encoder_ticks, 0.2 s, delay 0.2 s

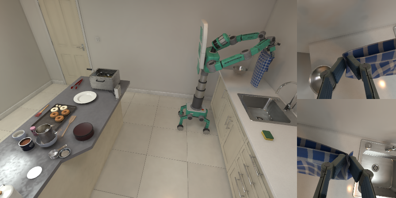R joints 120 4 87 39 -88 -88 35, 711 -119 472, 50 0 -87, 0 -100 0, 6. L joints 124 4 76 39 -78 -85 34, 713 123 473, 50 1 -87, 0 -100 -1, 4. Torso joints 400. Base. Camera -424 -2171 1107, -15 80 -58, 98 19 1
3415,2098,3043,2496,1046,1042,2449,6,3456,2092,2918,2488,1164,1084,2434,4,400,0,0,2048

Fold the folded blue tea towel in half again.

3416,2102,3044,2503,1048,1043,2447,6,3457,2099,2916,2503,1164,1086,2442,0,400,0,0,2048
